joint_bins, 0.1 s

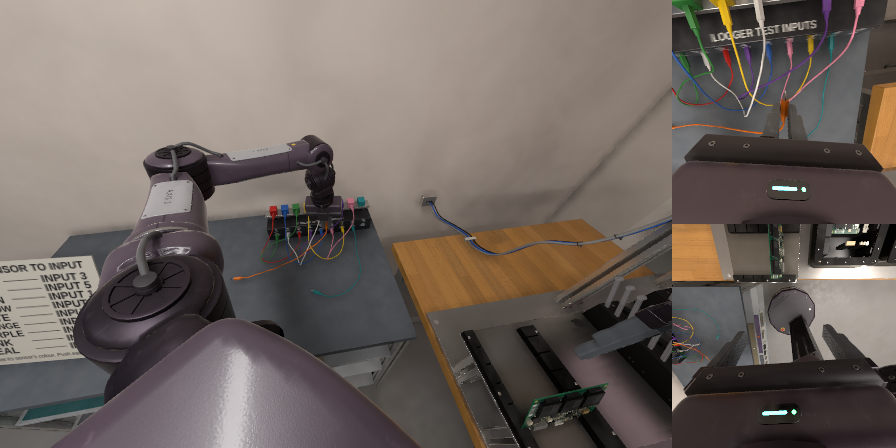R joints 164 40 -109 129 -79 61 -151, 294 -132 1299, 0 0 -100, -56 -83 0, 110. L joints 81 71 -89 88 -76 -7 145, 496 445 982, 12 5 -99, 63 -77 4, 11. Torso joints 821. Base. Head 42 45. Camera 115 56 1534, 52 47 -71, 67 -74 0

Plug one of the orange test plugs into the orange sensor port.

128 128 128 128 128 128 128 255 128 111 127 97 127 131 124 0 128 128 128 128 128 128
